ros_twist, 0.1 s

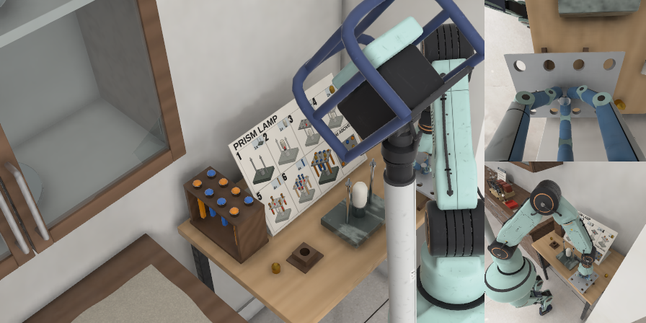R 310 -303 856, 0 0 -100, 91 -41 0, 13, tips 0 -15 146, 11 7 146, -14 8 146. Base. Camera -539 819 2231, 61 -38 -70, -59 -80 -9

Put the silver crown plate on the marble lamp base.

twist: {linear: {x: 0.001, y: 0.006, z: 0.226}, angular: {x: 0.00, y: 0.00, z: 0.00}}
gripper: {position: 0.011}
thumb: {thumb_x: 0.000, thumb_y: 0.000, thumb_z: 0.000}
index: {index_x: 0.000, index_y: 0.000, index_z: 0.000}
middle: {middle_x: 0.000, middle_y: 0.000, middle_z: 0.000}
cmd_vel: {linear: {x: 0.000, y: 0.000}, angular: {z: 0.00}}
